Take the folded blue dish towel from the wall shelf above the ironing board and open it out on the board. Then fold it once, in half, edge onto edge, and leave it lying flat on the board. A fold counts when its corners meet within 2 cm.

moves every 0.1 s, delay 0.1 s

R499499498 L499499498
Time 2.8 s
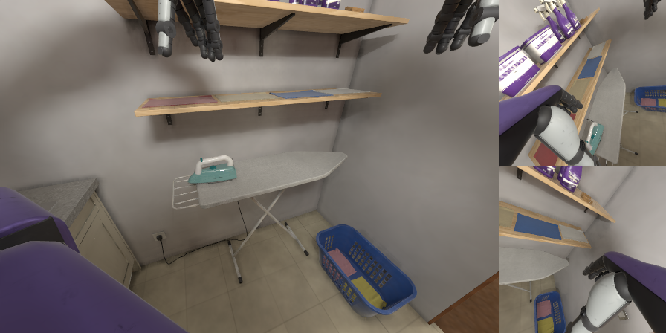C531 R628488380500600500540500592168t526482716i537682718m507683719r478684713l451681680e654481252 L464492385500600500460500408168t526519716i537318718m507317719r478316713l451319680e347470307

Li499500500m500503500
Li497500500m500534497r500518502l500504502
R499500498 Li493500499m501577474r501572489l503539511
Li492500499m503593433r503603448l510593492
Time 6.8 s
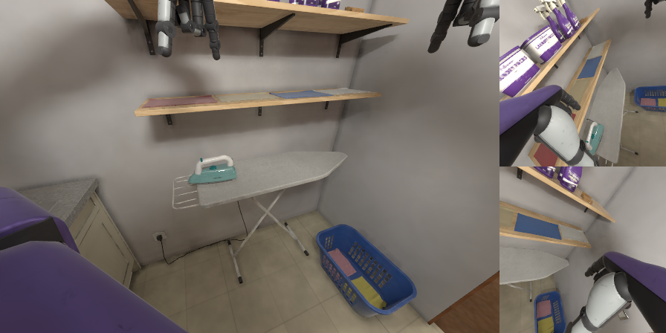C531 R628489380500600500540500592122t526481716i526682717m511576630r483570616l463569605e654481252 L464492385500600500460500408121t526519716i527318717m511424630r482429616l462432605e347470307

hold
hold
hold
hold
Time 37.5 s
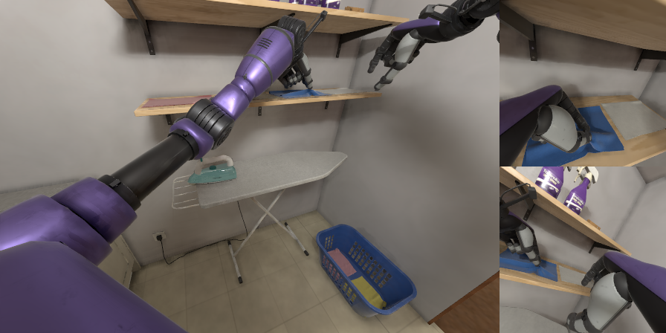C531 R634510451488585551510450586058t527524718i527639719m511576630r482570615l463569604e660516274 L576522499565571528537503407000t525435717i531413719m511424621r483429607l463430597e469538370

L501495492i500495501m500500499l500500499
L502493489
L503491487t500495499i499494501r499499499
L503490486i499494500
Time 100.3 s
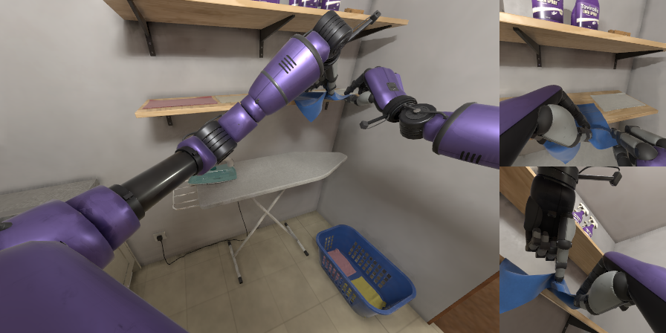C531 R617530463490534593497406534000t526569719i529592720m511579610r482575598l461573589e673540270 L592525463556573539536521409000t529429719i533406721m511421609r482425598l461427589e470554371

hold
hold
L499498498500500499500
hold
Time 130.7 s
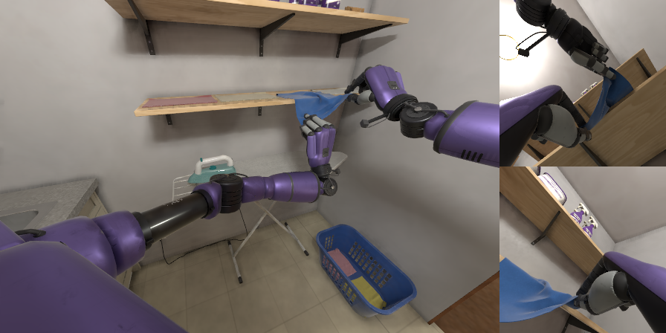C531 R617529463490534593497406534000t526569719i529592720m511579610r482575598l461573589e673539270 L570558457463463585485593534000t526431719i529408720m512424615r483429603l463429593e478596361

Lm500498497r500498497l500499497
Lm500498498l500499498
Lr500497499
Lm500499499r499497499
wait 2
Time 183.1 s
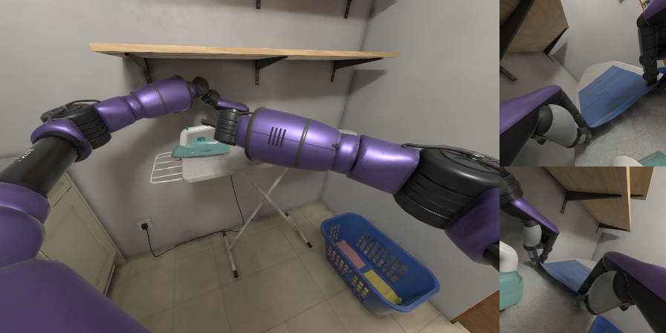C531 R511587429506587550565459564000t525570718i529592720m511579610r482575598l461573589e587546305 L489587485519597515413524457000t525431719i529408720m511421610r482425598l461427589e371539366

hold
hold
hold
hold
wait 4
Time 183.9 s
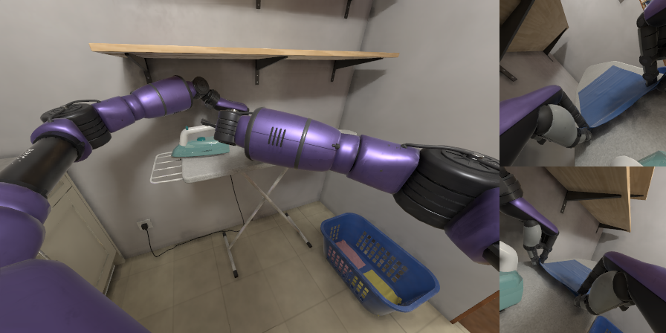C531 R511587429506587550565459564000t525570718i529592720m511579610r482575598l461573589e587546305 L489587485519597515413524457000t525431719i529408720m511421610r482425598l461427589e371539366

hold
hold
hold
hold
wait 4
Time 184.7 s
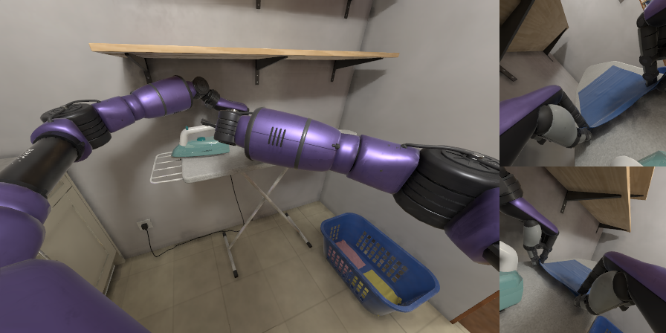C531 R511587429506587550565459564000t525570718i529592720m511579610r482575598l461573589e587546305 L489587485519597515413524457000t525431719i529408720m511421610r482425598l461427589e371539366

hold
hold
hold
hold
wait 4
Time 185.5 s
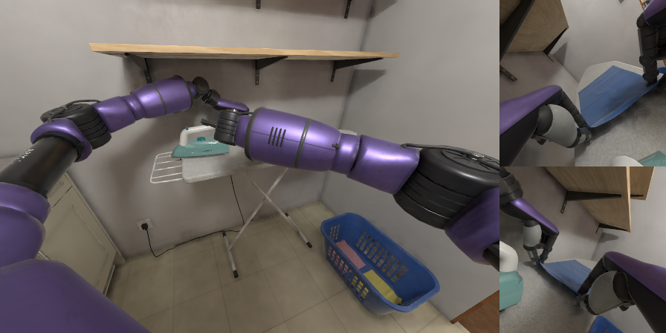C531 R511587429506587550565459564000t525570718i529592720m511579610r482575598l461573589e587546305 L489587485519597515413524457000t525431719i529408720m511421610r482425598l461427589e371539366

hold
hold
hold
hold
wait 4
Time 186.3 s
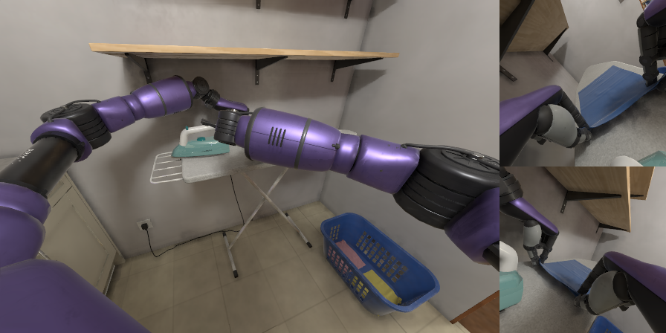C531 R511587429506587550565459564000t525570718i529592720m511579610r482575598l461573589e587546305 L489587485519597515413524457000t525431719i529408720m511421610r482425598l461427589e371539366

hold
hold
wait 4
R499499498t503525491i504475491m500499502r500500501l501499502 Lt503473490i504523491m500501502r500500501l501501502
Rt502496498i500507501m500498509r500500505l502497506 Lt502502497i500494500m500502508r500501503l502504505
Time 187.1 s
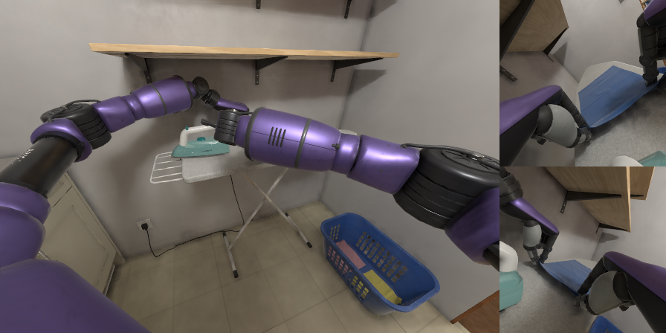C531 R511587429506587550565459564000t525570718i529592720m511579610r482575598l461573589e587546305 L489587485519597515413524457000t525431719i529408720m511421610r482425598l461427589e371539366

Rt501470500i498529501m500498515r500496513l502496511 L499499499t502524500i498471501m499502515r500503509l502505509
Rt501460499i498538500m500499516r500496514l501497512 Lt502535500i498463500m499502516r500504515l501502508
Ri498532499 Lt500535501l501501506
Rt500481500i499519498r500499505 L500499498t499521499i499481498m500500504r500501508l501500503
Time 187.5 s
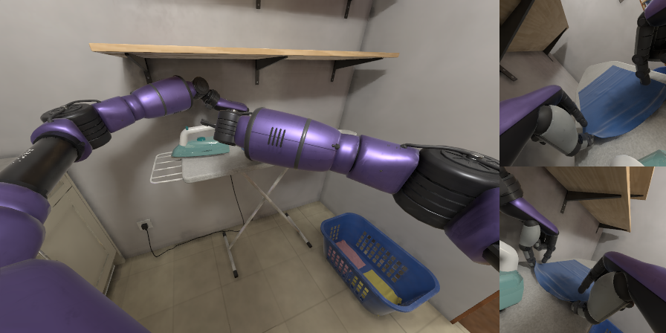C531 R511587429506587550565459564024t527546718i527617721m511576625r482571610l462569600e587546305 L488587485519597515413524457021t527451719i528384721m511424624r482428608l462432597e371539366

Rt498486501i499508499m500500502l501500502 Lt499509499m500500502l501500503
Rt498487500 Lt499503499r500500501l501500503
Rt498486501 Ll501500503
Rt498486501 Ll500500503
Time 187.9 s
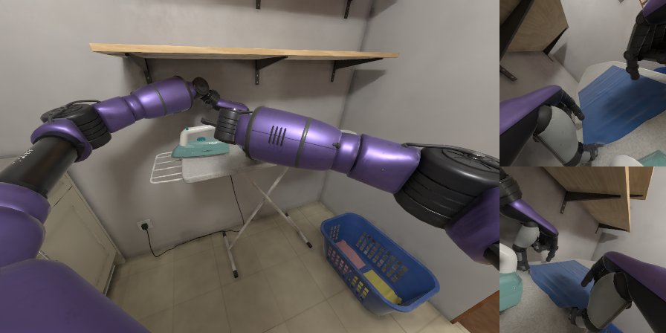C531 R511586429505587550565459564045t527534717i526635720m511576630r482570615l463569604e587546305 L488587485519597515413524457050t526471718i527365719m511424629r483429616l463432602e371539366

Rt498486501 Ll500500502
hold
Rt497486501
hold
R498504498t497486501
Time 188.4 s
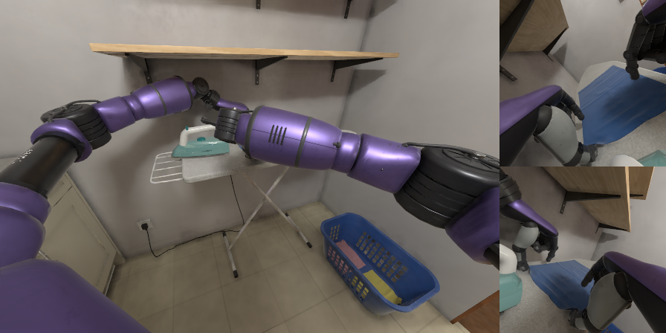C531 R511586429505587549565459564048t527531717i526635720m511576630r482570615l463569604e587546306 L488587485519597515413524457051t526472717i527365719m511424629r483429616l462432604e371539367

R497505498t497486501 L499499498
L498499498
R496505498
Rt497485500 L498498499
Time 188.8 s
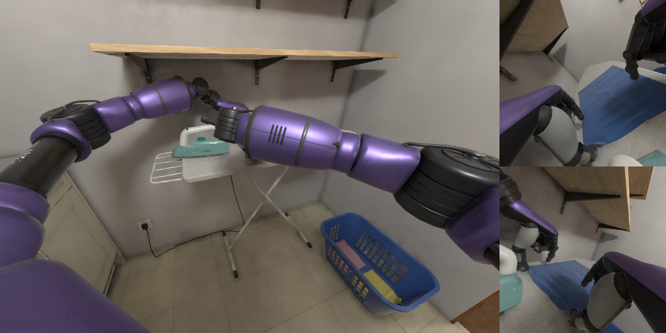C531 R511586429505587549565460564049t527530718i526635720m511576630r482570615l463569604e587546306 L488587485519597515413524457051t526472717i527365719m511424629r483429616l462432604e371539366

R497504498 L498497499
R497502498t497484500 L498496499
R497501498 L499496498
R497501498 L499496498
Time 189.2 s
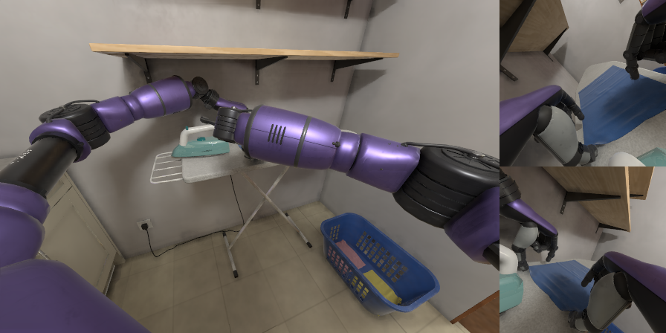C531 R510585429505587549565460564052t526528717i526635720m511576630r482570615l463569604e587546306 L488586485519597515413524457051t526472717i527365719m511424629r483429616l462432604e371539366

R497501498t498489501 L499496499
R498500498t498491501e499501500 L499495499
R498499499t499493501e499495499 L499495498
R498497499t499495501e498494499 L499494498501500499500
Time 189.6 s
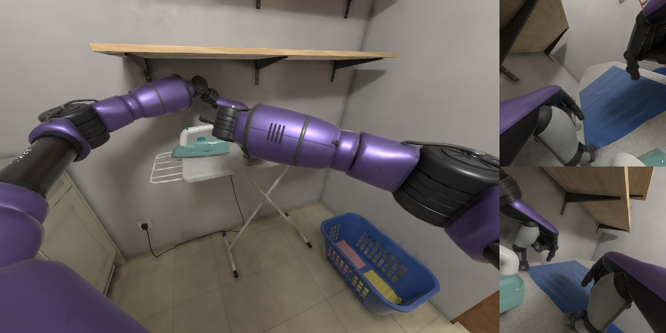C531 R510584428505587549565459564057t525523718i526635720m511576630r482570615l463569604e586544305 L487585485519597515413524457051t526472717i527365719m511424629r483429616l462432604e371539366

R498495498t499497500e498493499 L499492498502500498500
R499493498t500501500e499495499 L498492498
R500491499t501506500 L499492498501500498500
R500490499t502508500 L500490498502500498500
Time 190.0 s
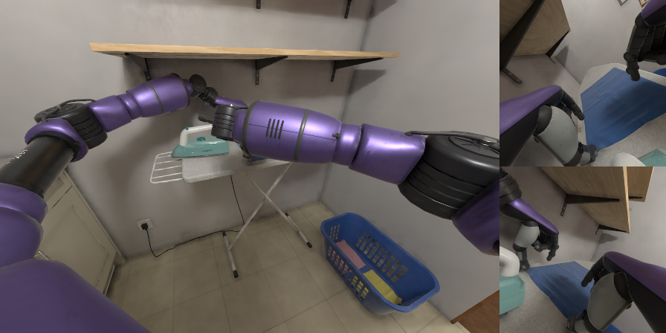C531 R510583428506586550565459564060t524519718i526635720m511576630r482570615l463569604e586539305 L487583485521596517413526457051t526472717i527365719m511424629r483429616l462432604e369539365

R500491499500500501500t502508499 L500491498503499497500
R502488500500502503500 L501488499505499495500
R506483501500504506500e499497500 L502485499508499491500
R506482501500505506500e499489498 L502485498509499490500e489514496
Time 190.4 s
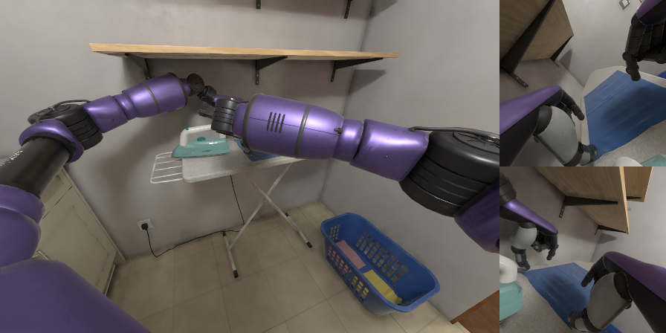C531 R510579429504587550566460563051t526528718i526635720m511576630r482570615l463569604e586538304 L488579485525594522415532458051t526472717i527365719m511424629r483429616l462432604e365539364

R505485500500504505500e498489498 L501488498508499491500
R503490499500503503500e497495499 L502491498505499494500
R502496499500501501500
hold
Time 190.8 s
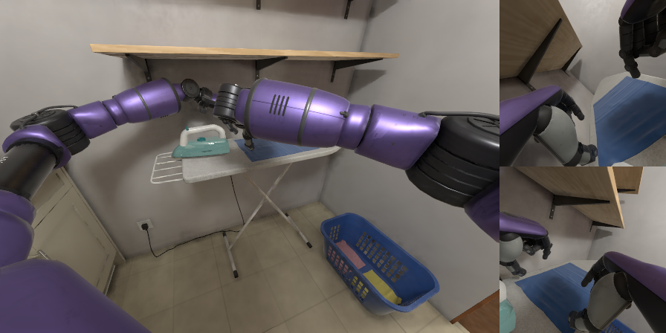C531 R512573429501587549573466559051t526529718i526635720m511576630r482570615l463569604e586532303 L490573486535588534421546461051t526472717i527365719m511424630r483429616l462432604e357542360

hold
hold
hold
L500498498
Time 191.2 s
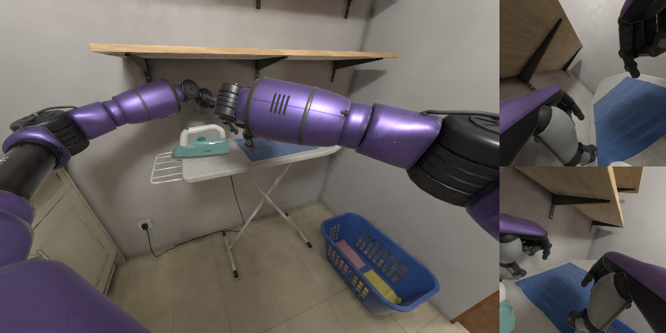C531 R512573429501587549573466559051t526529718i526635720m511576630r482570615l463569604e586532303 L490574486535588533421547461051t526472717i527365719m511424630r483429616l462432604e357543360

L501498498
hold
L500497498
hold
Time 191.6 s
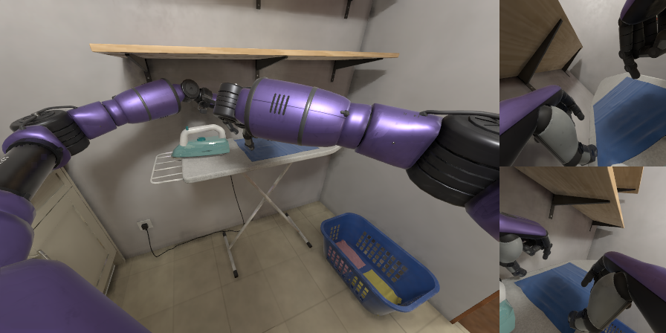C531 R512573429501587549573466559051t526529718i526635720m511576630r482570615l463569604e586532303 L490573485535588533421547461051t526472717i527365719m511424630r483429616l462432604e357543360

hold
R504501501500501501500 L505500501500500502500
R510503504499503503500 L511501504500500504500
R521506509498505506500 L522504507500500509500
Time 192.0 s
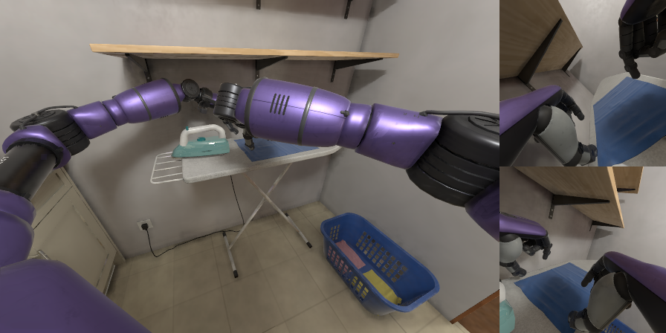C531 R513574430501587549573466559051t526529718i526635720m511576630r482570615l463569604e586532303 L490573486534588533420546461051t526472717i527365719m511424630r483429616l462432604e358542360

R529508512497506508500e509506501 L531508511500500513500
R534509514497507510500e512500499 L538509513500500515500
R536508515497508510500e510506500 L539509513501500516500
R534508514497507509500e508514502 L536507513503500515500
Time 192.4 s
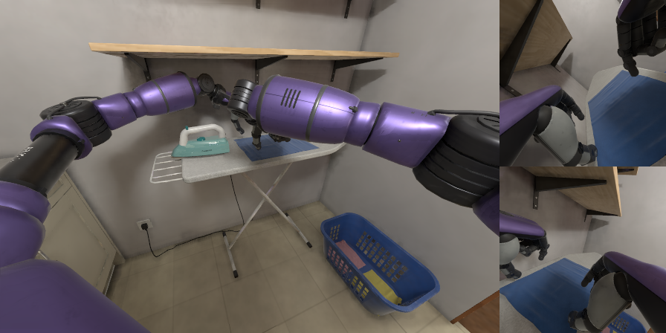C531 R523577435495589546582477553051t526529718i526635720m511576630r482570615l463569604e590531303 L501577491521593530414532461051t526472717i527365719m511424630r483429616l462432604e376536367

R532508513497507508500e503515503 L534506512504500514500
R530509512498507507500 L531508511504500513500
R527509512499507506500 L530509511503500511500
R525508510499507505500 L527508509503500511500
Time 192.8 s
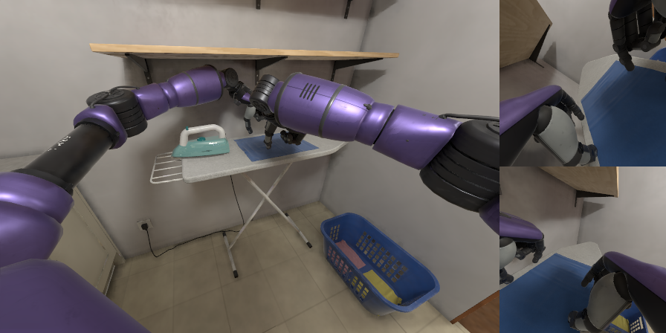C531 R537582441487590542589492545051t526529718i526635720m511576630r482570615l463569604e594535303 L514581497502596529408513463051t526472717i527365719m511424630r483429616l462432604e405530373

R522506508499506504500 L524506507504500510500
R516504506500505503500 L517503504504500507500
R510502503 L510502501504500505500
R503500500 L503501499
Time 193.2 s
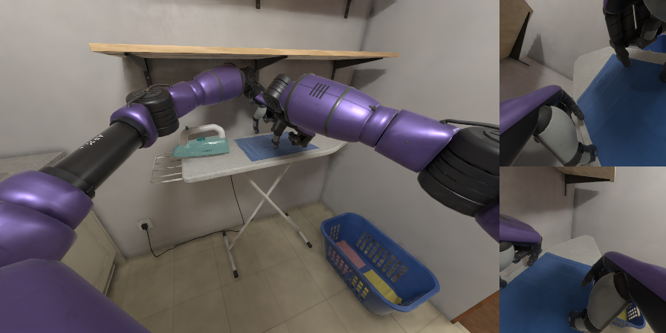C531 R546585446483590540593501537051t526529718i526635720m511576630r482570615l463569604e595538304 L524584501490595529407501464051t526472717i527365719m511424630r483429616l462432604e429529373

R500499499501501499500
hold
hold
hold
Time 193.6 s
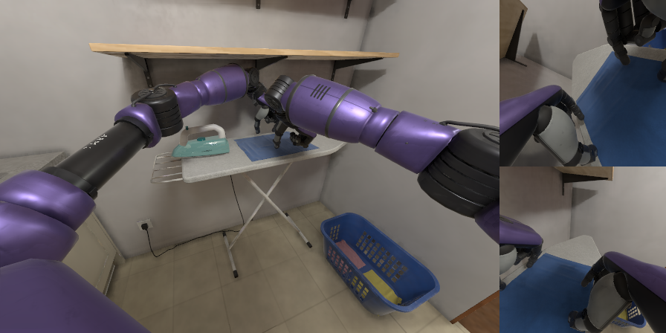C531 R547585447484590541593500536051t526529718i526635720m511576630r482570615l463569604e595538304 L525585502487594531407499464051t526472717i527365719m511424630r483429616l462432604e431529373

R500499498
L499499497
hold
hold
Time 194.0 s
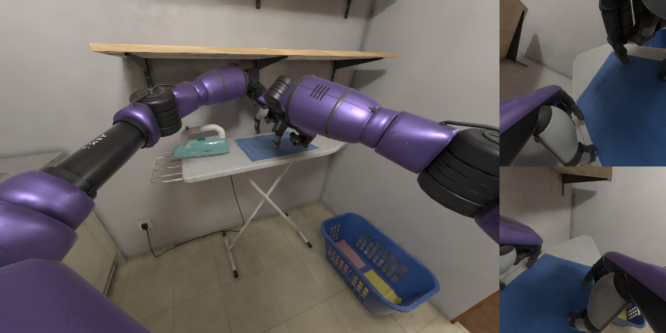C531 R547585447484590541593500536051t526529718i526635720m511576630r482570615l463569604e595538304 L525585502487594532407500464051t526472717i527365719m511424630r483429616l462432604e430529373

R499504498 L499503496
R498509498499500501500 L499508495
R497514498 L499513495
R498514498500500501500e496512502 L498514496e516513501
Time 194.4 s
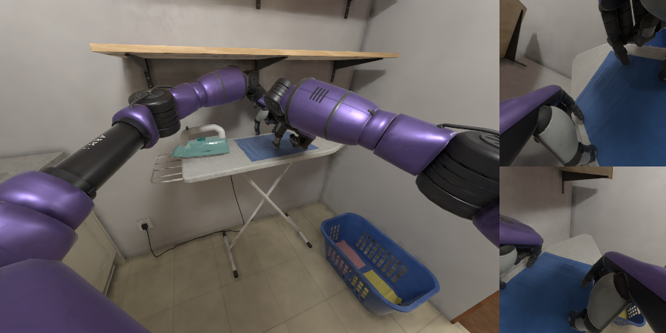C531 R547588446484590541593501536051t526529718i526635720m511576630r482570615l463569604e595540304 L525588501487594532407500464051t526472717i527365719m511424630r483429616l462432604e429530373

R499510498 L498509497
R499506498 L497504497
L499505498
Lt501500501i500501501
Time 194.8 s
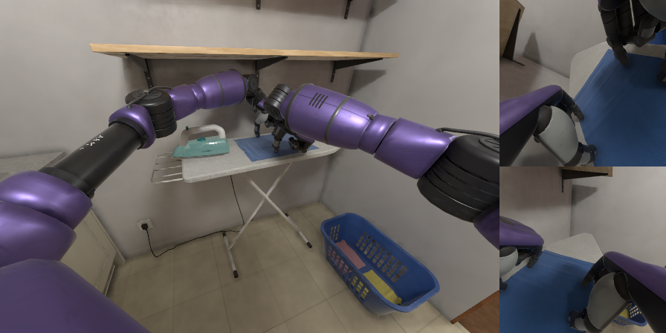C531 R546591446484589542593500536050t527529717i527635720m511576630r482570615l463569604e597541304 L525591501488594532407500464051t525471717i526364719m511424630r483429616l462432604e426530374

Rt499499500
hold
Rt498499500 L498505499t502499500
R500505499498500503500
R501505500498500504500 L497504499i501500500
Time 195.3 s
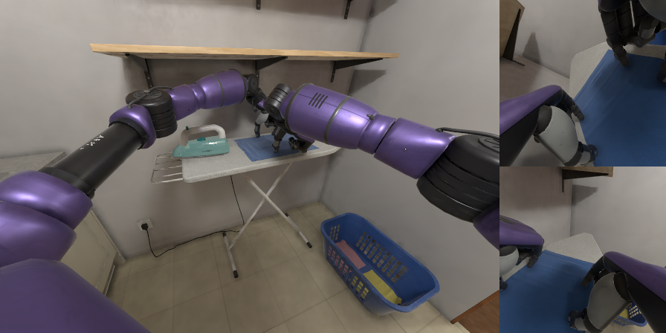C531 R546591446484589542593500536050t527529717i527635720m511576630r482570615l463569604e596541304 L525591501488594532407500464050t525472718i526365720m511424630r483429616l462432604e427530374

R501505500
Lt503500500
Rt501500500
Ri498501499 Li501502499
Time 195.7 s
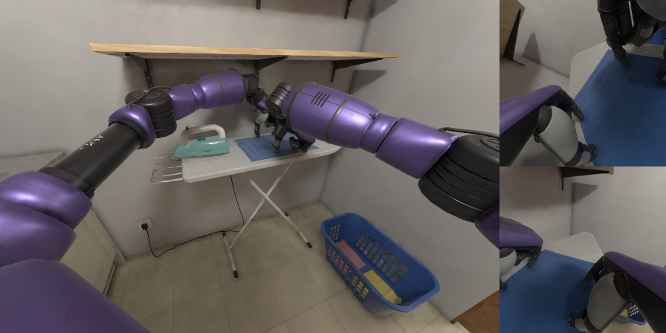C531 R547591446482589541593502536050t526529717i527634719m511576630r482570615l463569604e597541304 L525590501488594532407500464050t526471718i526364720m511424630r483429616l462432604e426530374

Rt501504500i499496500 Lt502496500i501505499
Rt500512500i499489500 Lt501488500i500512500
Rt500512500
R498505499498500503500t500510500i500488500 Lt501489500i500511500
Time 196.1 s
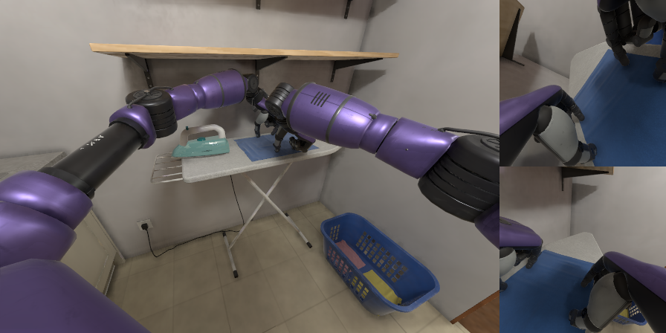C531 R547590447483589541593502536042t526536718i527632720m511576630r482570615l463569604e597541304 L525590501488594532407500464042t526466718i526370719m511424629r483429616l462432604e427530374

Rt500501499i500495499 Lt501495499i501507499r500500499l501500499
Rt501510498i501486498m500500496r500501496l501500497 Lt502484497i502518497m500499496r500500495l501499496
Rt501521496i502476495m500499494r500500495l501501495 Lt503473494i504528494m500501494l501499495
Rt502527494i503470493m500499494r500500495 Lt503473494i504529493m500500494r500500495l501499496
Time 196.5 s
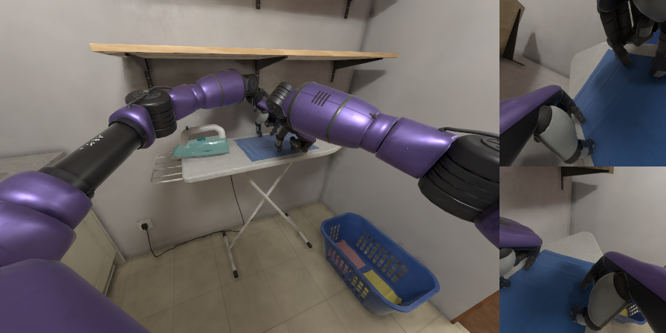C531 R547591446482590541593503536027t527546716i528623719m511576627r482571613l463569602e597541304 L525591501488594532407500464023t526452716i527381718m511424627r483429613l463431602e426530374

Rt501520495i502478495m500500494r500500495l501501496 Lt501485497i502517496m500500494r500500495l501499496
Rt498481504i497517504m500500504r500500504l500500503 Lt500499501i499501501m500500494r500499495l501499496
Rt497473506i496523506m499502506r500500504l500499503 L500500497500500501500t500507503i498492504m500500495r500499495l501499496
Rt498474506i497522505 Lt500508504m500500495r500499495l500499496
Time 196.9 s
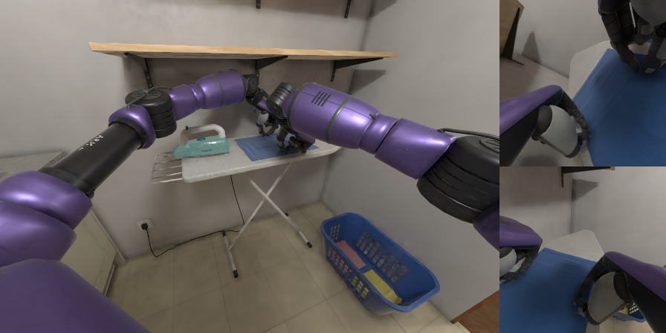C531 R546591446480590540593504536008t527556715i529606716m511575625r483570612l463569601e597542304 L524591501488594532407500464000t527433712i530403714m511425619r483429607l463430596e426530374

Rt499491502i497514503m500500503r500500503l500499502 Lt499507503i498493503m500500495r500499495l500499496
Rt501500500i497512502m500499502l501499502 Lt499505502i498494503m500499496r499499495l500499496
Rt500503500i497513503 Lm500498498r499498498l500499498
Ri497513502 Lt500503501i499495502m500498502r499498501l501500502
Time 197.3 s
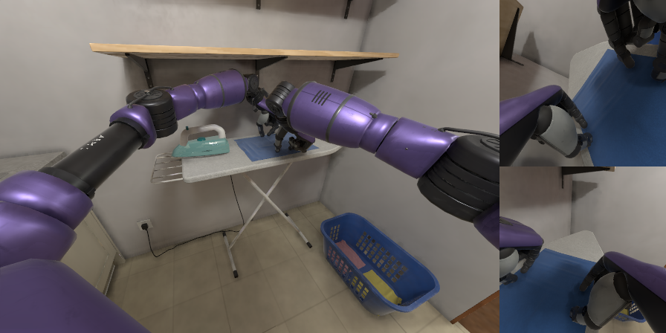C531 R546591446481590540593504536030t526541718i527617718m511576630r483570616l463568604e597541304 L525591501487594532407499464004t526441716i528397717m511424613r483428601l462428591e427530374

Ri498513502 Lt500502501m500500505r500499504l501501504
Ri497512502 Lt500513501i499484502m500500507r500501505l501502505
Ri497513502 Lm500501507r500501505l501502505
Lt500512501m500500506r500501505l501501504
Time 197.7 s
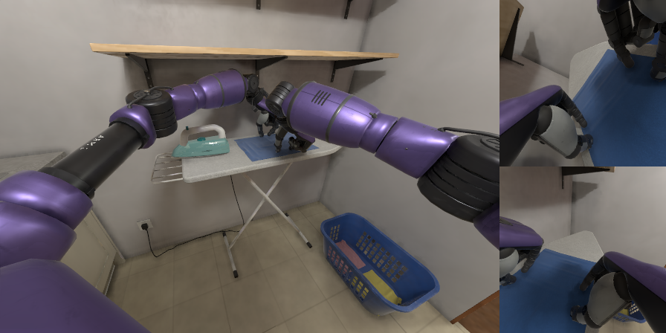C531 R546590446481590540593504536029t526542718i527620719m511576630r483570616l463568604e597541304 L524591501487594532407499464015t526448717i528391718m512423619r483428606l462430596e427530374

Ri498512501m499500500 Li499491501m499500505r500501504l501501504
Lm499500504r500501503
Lr500501503l500500502
Ri498511501 Lm500500502l500500502
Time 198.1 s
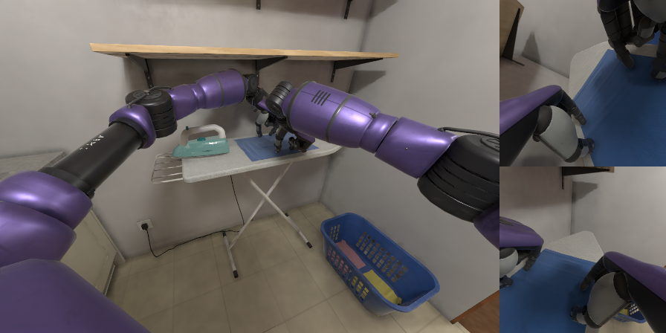C531 R546590446481590540593503536030t526542718i527621719m510576630r483570616l463568604e597541304 L524591501487594532407500464025t526455717i527384718m511424625r483429611l463431600e427530374

Lm500500502r500500502
Rm499500500
Ri498510501
Ll501500501
R503505500i498510501m499500500 L500503500m500500501
R505504501i499510502 L502502500r500500501
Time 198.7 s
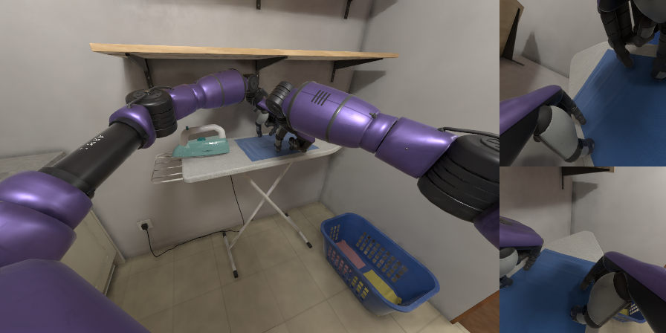C531 R546590446481590540593503536031t526542718i527622719m510576630r483570616l463568604e597541304 L525590501487594532407500464025t526455717i527383718m511424627r483429613l463431602e427530374

R506503502i499509502m498500500 L503502500
R506502502 L504501499
R505502501i498506501m498500500 L504501499
R505502501i498504500m498500500 L504501499
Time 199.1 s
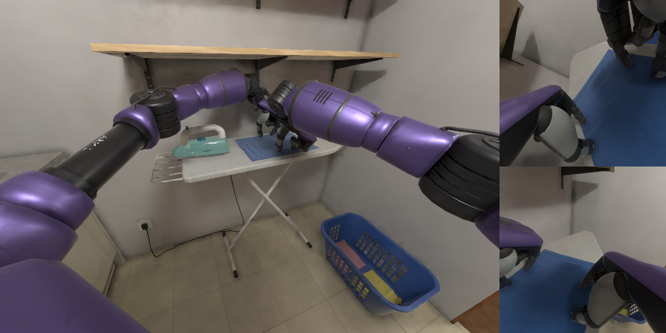C531 R548590447481590540593504536032t526542718i528626721m508576630r483570616l463568604e597541304 L526590502487594531407499464027t526456718i527382719m511424627r483429614l463431603e430530373

R505502501i498502500m498500500 L504500499
R505502500i498501499m498500500 L503500499t500501500i499497501m500499503r500500502l500500502
Ri498501499m497500500 Li499497501
R501501499i498501499 Li499497501
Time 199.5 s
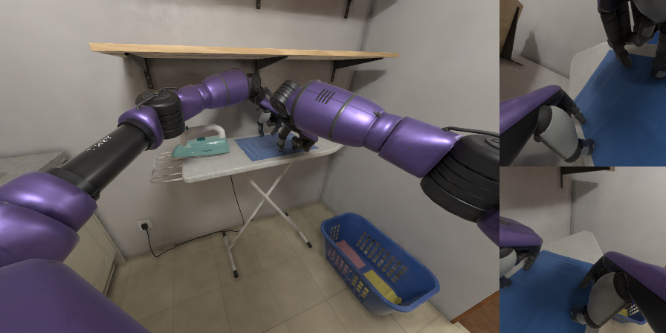C531 R550590447481590540593504536032t526542718i529625720m507576630r483570616l463568604e598541304 L528590502487594531407499464028t526457718i527381719m511424629r483429615l463431604e433531373

Ri498500500m497500500
Ri499499500 Li499497500
Ri504510500m500501501
Ri501513501m501501501
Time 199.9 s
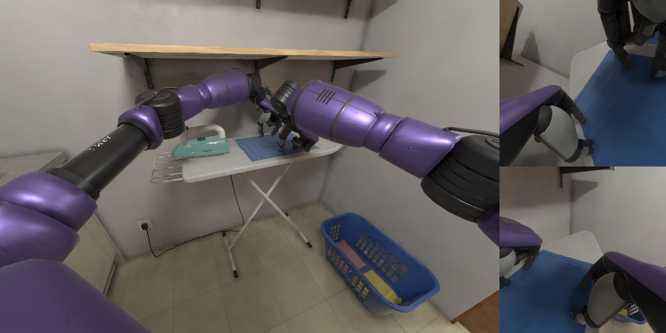C531 R550590447480590540593504536032t526542718i531626720m505575629r483570616l463568604e598541304 L528590502487594532407499464029t526457718i526379719m511423630r483429616l463431605e433531373

Ri499513501m502501501
Ri498513500m502500500
Ri498513500m502500500
R500501499i496513499m502500500
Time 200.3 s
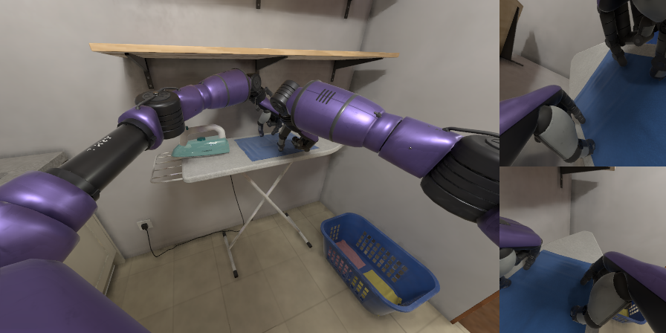C531 R550590447480590540593504536041t526542718i531642721m507576630r483570616l463568604e598541304 L528590502487594532407499464030t526457718i526379719m511423630r483429616l463431605e433531373

Ri495513499
Ri495513498 Li500499501
Ri496513498m501500500
Ri498513498
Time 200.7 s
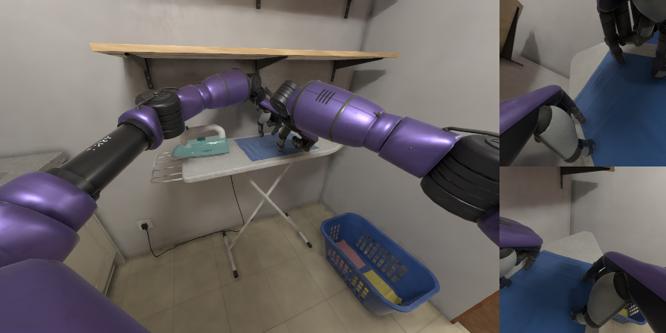C531 R550590447481590540593504536048t526542718i526657719m509576630r483570616l463568604e598541304 L528590502487594532407499464030t526457718i526379720m511423630r483429616l463431605e433531373

Ri502513498
Ri505513498m501500500
Ri506513498 Lm499500500
Ri504513497 Li500498500
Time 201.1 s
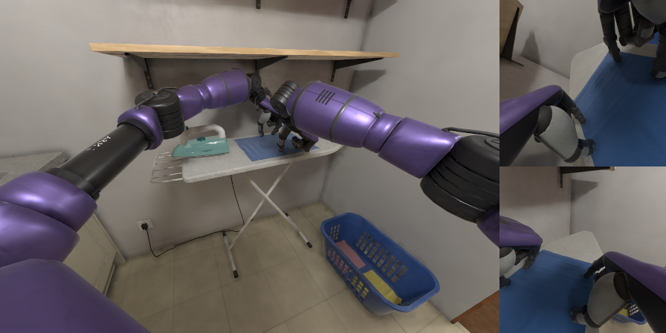C531 R550591447481590540593504536056t526542718i529674717m510576630r483570616l463568604e598541304 L528590502487594532407499464029t526457718i526379720m511423630r483429616l463431605e433531373

Ri502513497
Ri504513496 Li498489501
Ri503513496 Li497487501
Ri505512495
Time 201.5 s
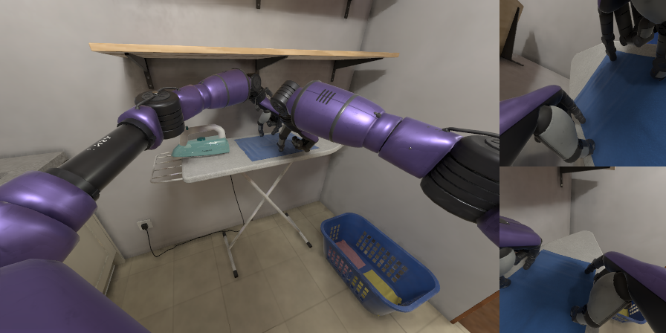C531 R550591447480590539593505536065t526542718i534691713m511576630r483570616l463568604e598541304 L528590502487594532407499464031t526457718i526376720m511423630r483429616l463431605e433531373

Ri505512495 Li498487501
Ri506512495 Li499487500
Ri504512494 Li500487500
Ri503512494 Li500487500
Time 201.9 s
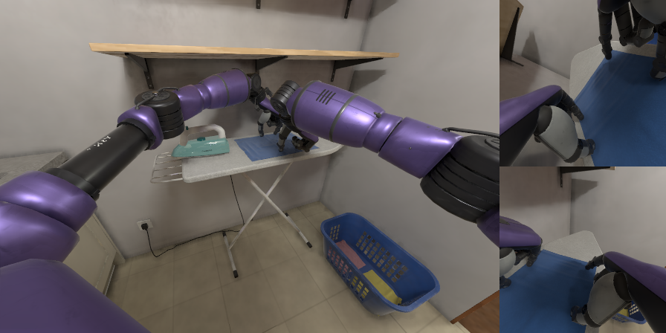C531 R550591447480590540593505536073t526542718i540707706m511576630r483570616l463568604e598541304 L528590502487594532407500464039t526457718i524360721m510423630r483429616l463431605e433531373

Ri502511493 Li500487500
Ri502511493 Li499487499
Ri501509494 Li498487498
Ri501510493 Li498487498
